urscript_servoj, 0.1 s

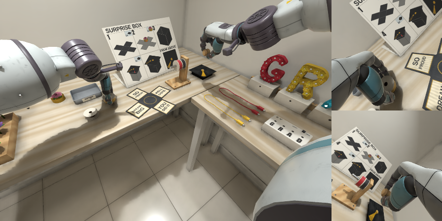R joints 50 131 -37 131 4 -31 113, 618 -589 202, 46 -30 -84, 86 -8 50, 9, tips 22 38 153, 24 79 154, 9 56 78. L joints 129 16 -97 92 -121 66 -115, 807 -172 43, 0 0 -100, -94 35 0, 47, tips 21 -21 154, 30 -88 155, 6 -88 155. Torso joints 284. Camera 241 -52 438, 57 -46 -69, -63 -78 0
servoj([0.8740, 2.2934, -0.6470, 2.2782, 0.0614, -0.5469, 1.9636]) # right
rq_move(236) # right
set_thumb([0.022, 0.038, 0.153]) # right
set_index([0.024, 0.079, 0.154]) # right
set_middle([0.009, 0.056, 0.078]) # right
servoj([2.2467, 0.2738, -1.6857, 1.6140, -2.1120, 1.1454, -2.0023]) # left
rq_move(154) # left
set_thumb([0.021, -0.021, 0.154]) # left
set_index([0.030, -0.088, 0.155]) # left
set_middle([0.006, -0.088, 0.155]) # left
set_torso([0.284])

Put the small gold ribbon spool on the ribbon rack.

rq_move(255) # right
set_thumb([0.026, 0.064, 0.144]) # right
set_index([0.028, 0.053, 0.145]) # right
servoj([2.2623, 0.2765, -1.6612, 1.6129, -2.0752, 1.1624, -1.9991]) # left
rq_move(186) # left
set_thumb([0.022, -0.040, 0.151]) # left
set_index([0.030, -0.077, 0.153]) # left
set_middle([0.006, -0.080, 0.153]) # left
